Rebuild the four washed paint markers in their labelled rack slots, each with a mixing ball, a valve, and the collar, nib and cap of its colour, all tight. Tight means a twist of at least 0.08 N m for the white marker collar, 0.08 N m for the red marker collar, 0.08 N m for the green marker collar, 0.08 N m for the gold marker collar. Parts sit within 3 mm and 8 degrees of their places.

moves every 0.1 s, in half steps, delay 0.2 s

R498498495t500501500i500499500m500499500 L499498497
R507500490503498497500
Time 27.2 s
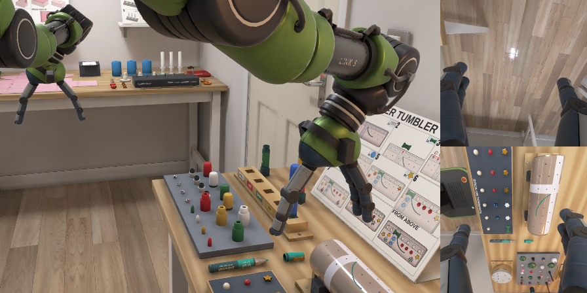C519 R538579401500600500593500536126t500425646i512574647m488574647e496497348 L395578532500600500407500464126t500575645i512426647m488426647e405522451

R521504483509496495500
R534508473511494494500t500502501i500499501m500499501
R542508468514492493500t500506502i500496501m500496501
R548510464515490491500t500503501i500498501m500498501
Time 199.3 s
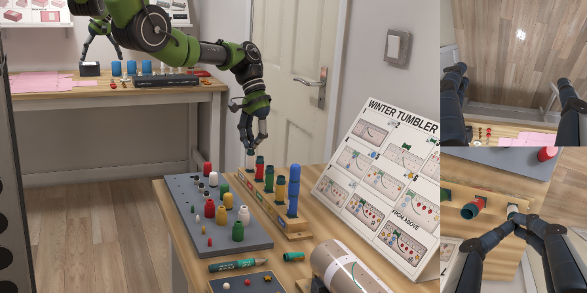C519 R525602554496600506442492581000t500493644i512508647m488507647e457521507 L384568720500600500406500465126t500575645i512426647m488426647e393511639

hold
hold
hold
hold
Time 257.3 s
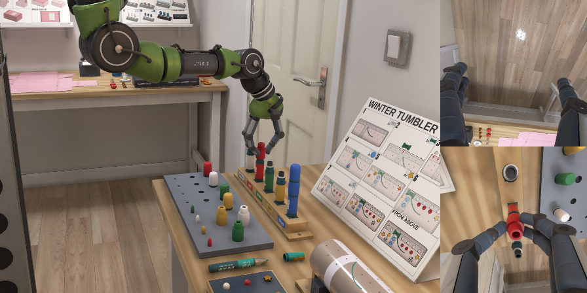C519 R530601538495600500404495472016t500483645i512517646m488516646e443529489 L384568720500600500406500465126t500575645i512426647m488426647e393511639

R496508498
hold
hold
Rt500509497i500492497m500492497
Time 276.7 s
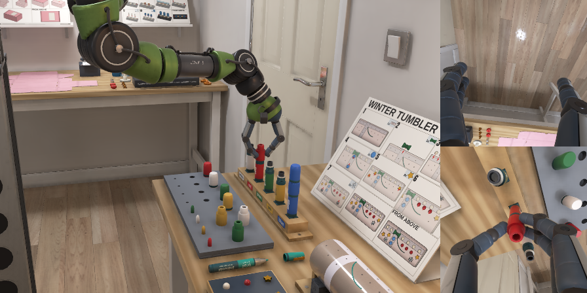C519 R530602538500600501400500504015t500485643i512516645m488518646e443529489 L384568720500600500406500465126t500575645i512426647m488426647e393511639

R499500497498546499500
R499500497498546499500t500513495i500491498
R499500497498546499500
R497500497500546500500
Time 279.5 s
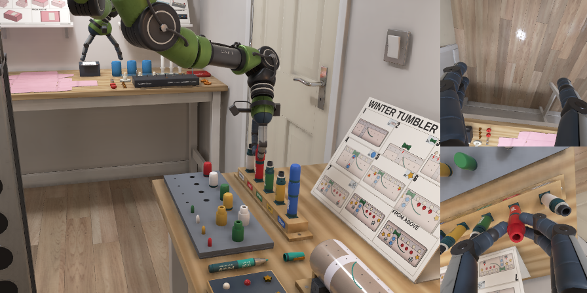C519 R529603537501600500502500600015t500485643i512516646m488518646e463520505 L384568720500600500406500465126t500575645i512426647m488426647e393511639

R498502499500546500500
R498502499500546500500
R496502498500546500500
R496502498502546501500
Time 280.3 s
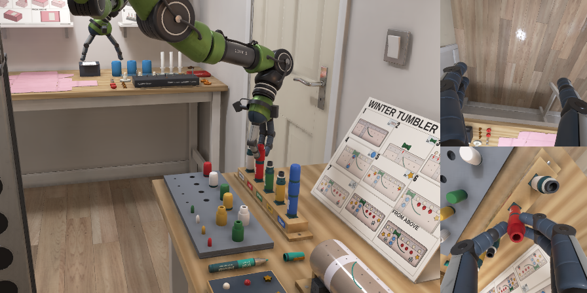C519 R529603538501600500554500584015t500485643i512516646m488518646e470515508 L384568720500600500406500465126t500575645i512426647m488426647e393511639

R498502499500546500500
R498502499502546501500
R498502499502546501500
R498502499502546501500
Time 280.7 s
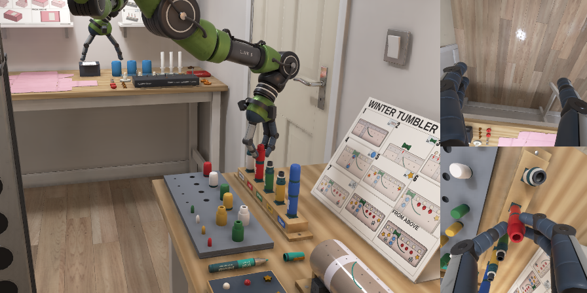C519 R529603538501600499575500566015t500485643i512516646m488518646e473514507 L384568720500600500406500465126t500575645i512426647m488426647e393511639

R498502499502546501500
R498502499502548501500i500492498m500487496
R498502499502548501500
R498502499502546501500
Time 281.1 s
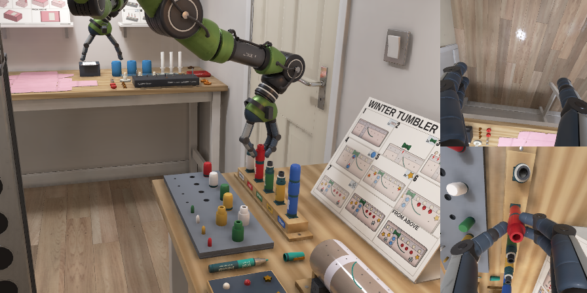C519 R529603538500600499590500543015t500485643i512516646m488518646e475513506 L384568720500600500406500465126t500575645i512426647m488426647e393511639

R501502498500546500500
R501502498500546500500
R500502500502546501500
R498502499503546499500
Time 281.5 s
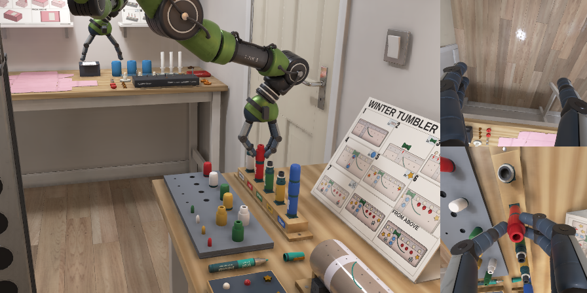C519 R529603538500600499599500516015t500485643i512516646m488518646e475514504 L384568720500600500406500465126t500575645i512426647m488426647e393511639

R498502499503548499500
R498502499503546499500
R498502499502540501500
R498502499502530501500
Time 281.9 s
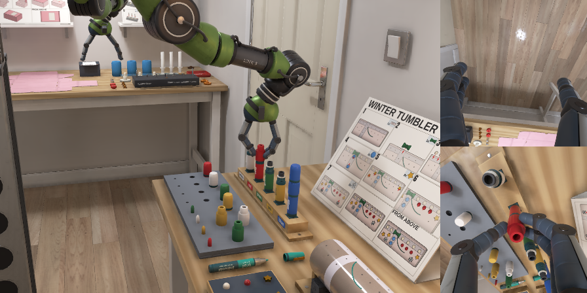C519 R529603538500600499599500489015t500485643i512516646m488518646e474515502 L384568720500600500406500465126t500575645i512426647m488426647e393511639

R498502499500518500500
hold
R499502497
hold
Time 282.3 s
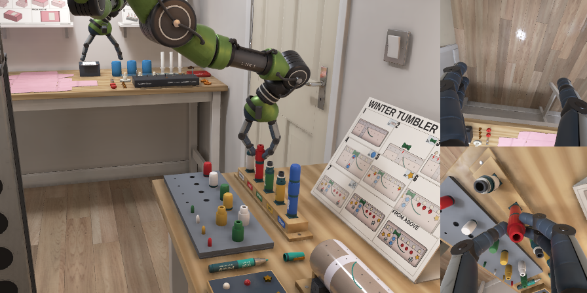C519 R528603538499600499596500472015t500485643i512516646m488518646e472517500 L384568720500600500406500465126t500575645i512426647m488426647e393511639

R499502497503500499500
hold
hold
R501502498502508501500
R501502498502516501500
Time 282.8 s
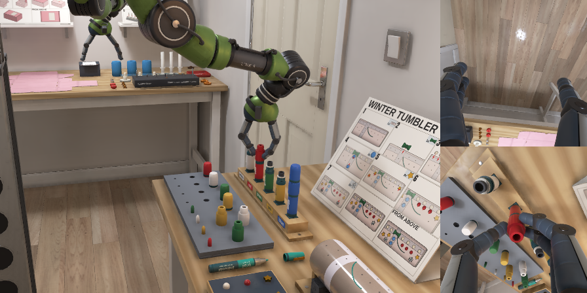C519 R528603538500600499596500472015t500485643i512516646m488518646e472517499 L384568720500600500406500465126t500575645i512426647m488426647e393511639

R501504498500528500500
R501504498501536498500
R501504498501542498500
R501502498503544499500
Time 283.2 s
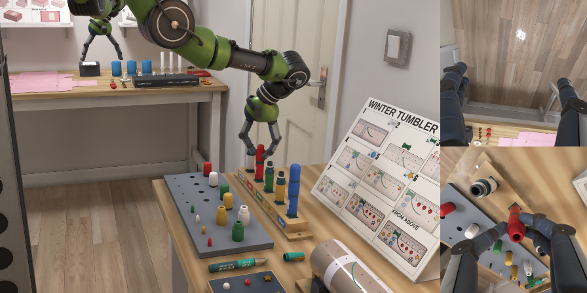C519 R529603538499600499592500462015t500485643i512516646m488518646e471517499 L384568720500600500406500465126t500575645i512426647m488426647e393511639

R501502498502546501500
R501502498502546501500
R501502498501546498500
R501502498501544498500
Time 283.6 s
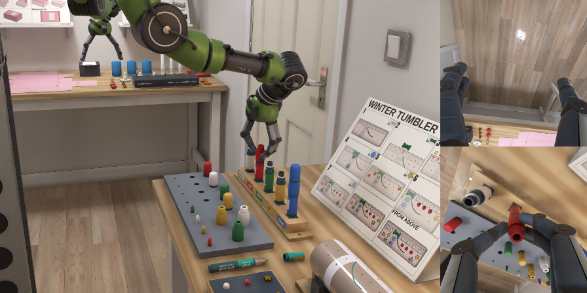C519 R529603538499600499579500439015t500485643i512516646m488518646e468520496 L384568720500600500406500465126t500575645i512426647m488426647e393511639

R501502498501544498500
R499502497503544499500
R499502497503546499500
R499502497503546499500
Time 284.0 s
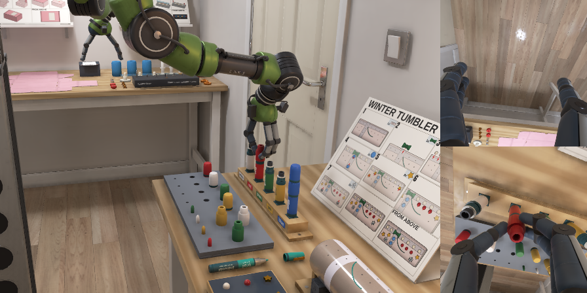C519 R529603538499600499560500420015t500485643i512516646m488518646e464522494 L384568720500600500406500465126t500575645i512426647m488426647e393511639

R501502498501546498500
R501502498501544498500
R501502498501544498500
R499502497501544498500
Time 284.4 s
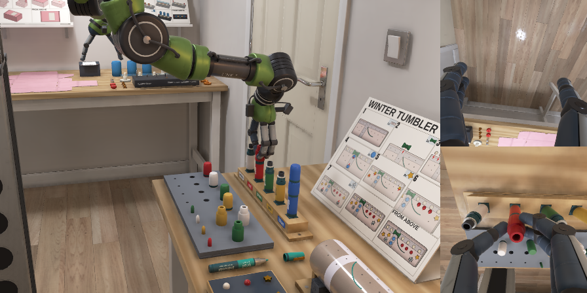C519 R529603539499600500537500407015t500485643i512516646m488518646e459524492 L384568720500600500406500465126t500575645i512426647m488426647e393511639

R500502496501546498500
R502502496501546498500
R501502498501546498500
R501502498501544498500
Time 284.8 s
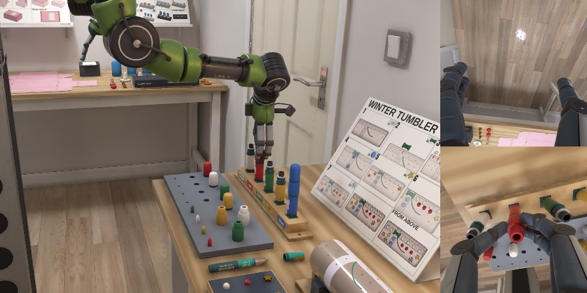C519 R529603538499600499511500401015t500485643i512516646m488518646e454526490 L384568720500600500406500465126t500575645i512426647m488426647e393511639

R499502497501544498500
R502502496501544498500
R502502496503546499500
R500502496501546498500
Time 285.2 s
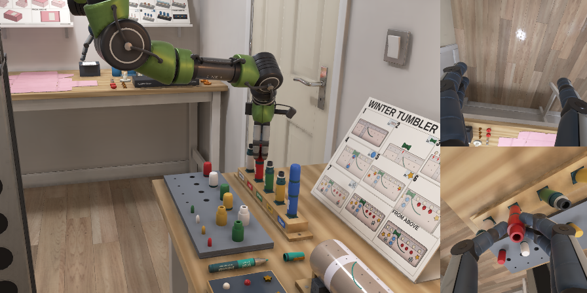C519 R529603539499600500484499401015t500485643i512516646m488518646e450527489 L384568720500600500406500465126t500575645i512426647m488426647e393511639

R500502496501546498500
R500502496501544498500
R499502497501544498500i500493498m500487495
R499502497501544498500
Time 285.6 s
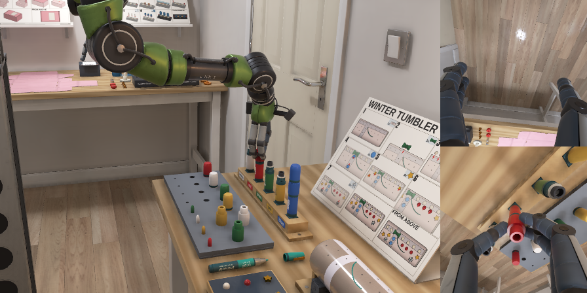C519 R529603538499600500458500409015t500485643i512516646m488518646e446528487 L384568720500600500406500465126t500575645i512426647m488426647e393511639

R499502497501544498500
R499502497501544498500
R500502496501538498500
R500502496501530498500
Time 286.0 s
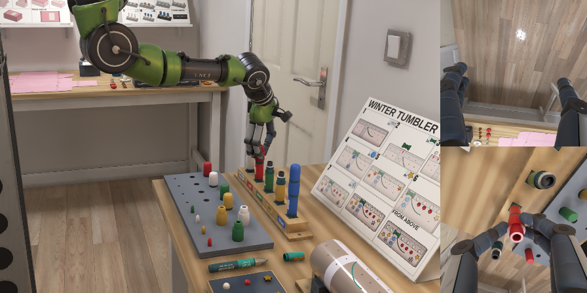C519 R530603538499600500436500423015t500485643i512516646m488517646e444529487 L384568720500600500406500465126t500575645i512426647m488426647e393511639

hold
R499502497498508499500
hold
hold
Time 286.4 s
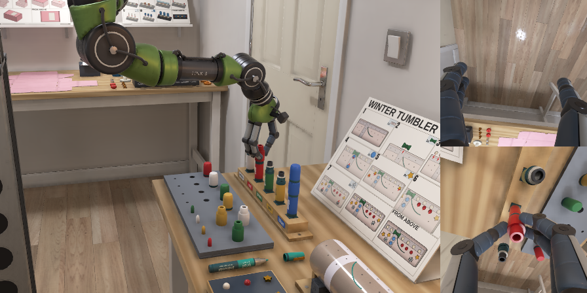C519 R530603538500600501424500435015t500485643i512516646m488517646e442529487 L384568720500600500406500465126t500575645i512426647m488426647e393511639

hold
R499500497t500509496i500495498m500490496
Rt500503499i500498500m500496499
R497500497t500499500i500501500m500501500
R493498495501496498500t500498500i500502500m500502500
R493498495501484498500t500497500i500504500m500503500
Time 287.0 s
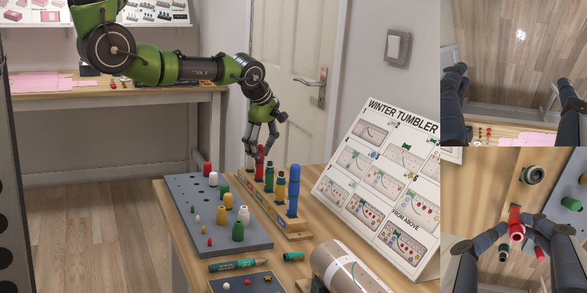C519 R530603538499600500424499435016t500484643i512517646m488518646e442529487 L384568720500600500406500465126t500575645i512426647m488426647e393511639

R495500496501464498500t500496500i500505500m500504500
R500500496500440500500t500490501i500511500m500509500
R501498498502420501500t500490501i500509500m500507500
R501498498502408501500t500493501i500506500
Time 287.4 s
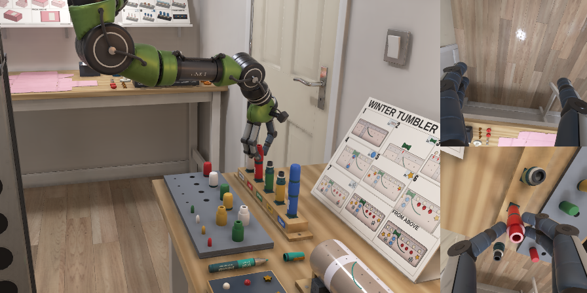C519 R529603538500600500433500426024t500480644i512521646m488522646e441529486 L384568720500600500406500465126t500575645i512426647m488426647e393511639

R500498500503402499500m500502501
R501498498503402499500t500499501
R501498498502402501500t500499501
R501498498500402500500
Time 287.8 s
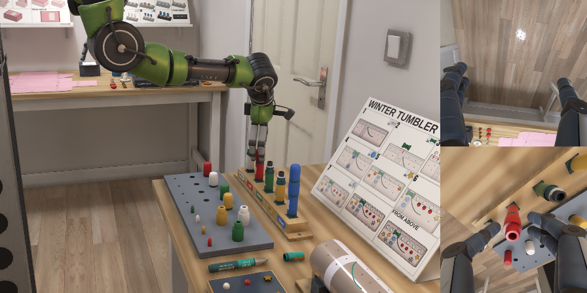C519 R529603538500600500481500402039t500472645i512528646m488528646e447528487 L384568720500600500406500465126t500575645i512426647m488426647e393511639

R501498498500400500500
R501498498500402500500
R501498498499402502500
R499498497499402502500
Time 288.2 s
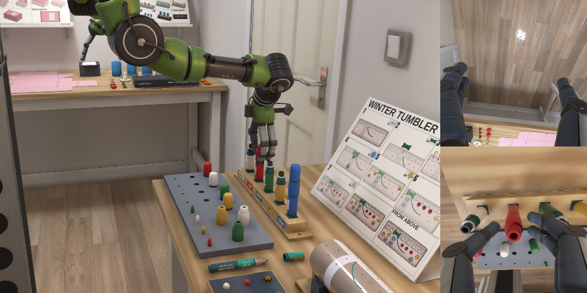C519 R529603538501600500539499408040t500471646i512528646m488528647e456525490 L384568720500600500406500465126t500575645i512426647m488426647e393511639

R499498497499402502500
R499498497501402503500
R498498499501402503500
R499498497500402500500
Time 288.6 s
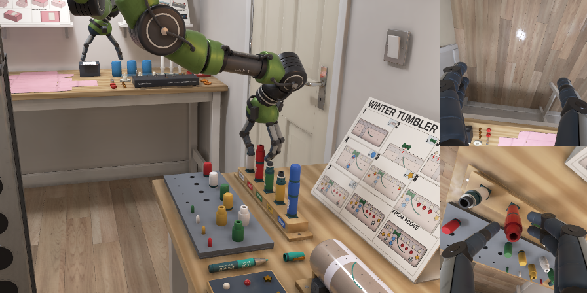C519 R529603538500600500584499445040t500471646i512528646m488528647e467520495 L384568720500600500406500465126t500575645i512426647m488426647e393511639

R498498499500402500500
R499496497500402500500
R499496497499402502500
R499498497498402499500
